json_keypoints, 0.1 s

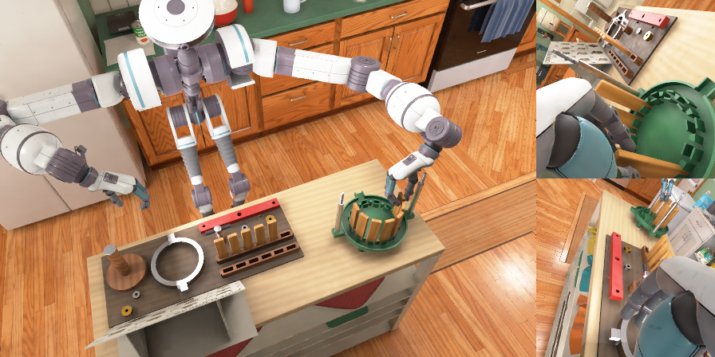R 490 -336 204, 0 0 -100, 35 94 0, 60, tips 21 18 153, 30 98 155, 6 98 154. L 802 512 164, 36 -8 -93, 12 99 -3, 18, tips 21 -40 153, 30 -78 155, 5 -78 154. Base. Camera 1389 -124 1252, -60 18 -78, 36 93 -6
{"right": {"points": [490.1, -336.6, 324.0, 475.8, -373.9, 204.0, 504.1, -299.1, 204.0], "thumb": [21.3, 17.9, 153.1], "index": [29.7, 98.1, 154.7], "middle": [5.9, 98.4, 154.2]}, "left": {"points": [758.8, 521.3, 275.2, 804.2, 531.0, 162.9, 799.5, 493.1, 164.3], "thumb": [21.3, -39.8, 153.1], "index": [29.9, -78.3, 154.7], "middle": [5.1, -78.4, 154.5]}, "base": [0.0, 0.0, 0.000]}

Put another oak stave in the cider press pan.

{"right": {"points": [490.0, -336.5, 324.2, 475.7, -373.8, 204.2, 504.0, -299.1, 204.2], "thumb": [21.5, 17.8, 153.1], "index": [29.7, 97.7, 154.7], "middle": [5.9, 98.6, 154.3]}, "left": {"points": [758.9, 521.3, 275.7, 804.3, 531.7, 163.4, 799.4, 492.4, 164.8], "thumb": [21.3, -38.1, 153.2], "index": [29.9, -79.1, 154.7], "middle": [5.7, -79.2, 154.5]}, "base": [0.1, -0.1, 0.000]}
